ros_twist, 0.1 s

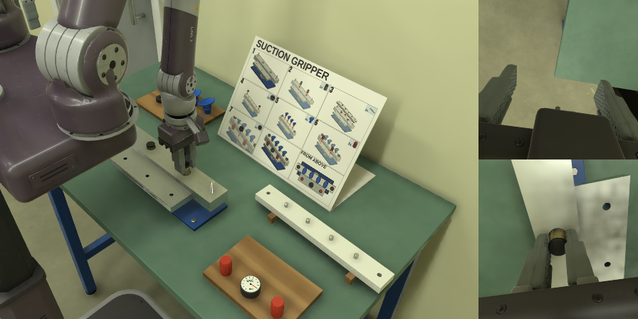R 267 -132 127, 0 0 -100, -100 0 0, 21. L 240 499 293, 0 0 -100, 0 -100 0, 94. Base. Camera -219 -786 838, 54 53 -65, 70 -71 0

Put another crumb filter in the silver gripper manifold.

right_twist: {linear: {x: 0.010, y: -0.001, z: -0.027}, angular: {x: 0.00, y: 0.00, z: 0.00}}
right_gripper: {position: 0.015}
left_twist: {linear: {x: 0.000, y: 0.000, z: 0.000}, angular: {x: 0.00, y: 0.00, z: 0.00}}
left_gripper: {position: 0.094}
cmd_vel: {linear: {x: 0.000, y: 0.000}, angular: {z: 0.00}}
